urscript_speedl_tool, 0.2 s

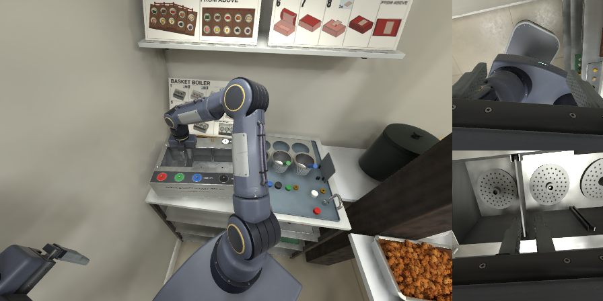R -186 592 498, 0 100 0, 100 0 -3, 18. L -311 383 -3, 0 100 0, 40 0 92, 110. Base. Head -47 48. Camera 765, 0 74 67, 100 0 0

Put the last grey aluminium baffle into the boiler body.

speedl(in_tool([0.007, 0.161, -0.111, 0.00, 0.00, 0.02]), a=5) # right
rq_move(206) # right
speedl(in_tool([0.000, -0.002, 0.000, 0.00, 0.00, 0.00]), a=5) # left
rq_move(0) # left
set_base([0.000, 0.000, 0.00])
set_head([0.00, 0.00])
